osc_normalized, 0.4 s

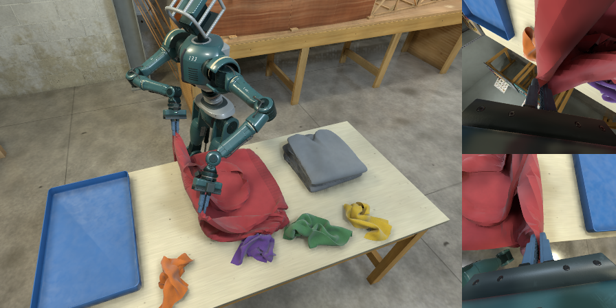R 325 167 1006, 34 46 -82, 94 -19 29, 6. L 469 646 1005, 61 46 -65, -79 42 -45, 6. Base. Camera 758 1221 1938, -43 -57 -70, -80 60 0

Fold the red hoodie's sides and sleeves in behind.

[-0.153, 0.045, 0.001, 0.000, 0.000, 0.000, 0.88, -0.149, 0.043, -0.004, 0.000, 0.000, 0.000, 0.90, 0.153, -0.047, 0.000]
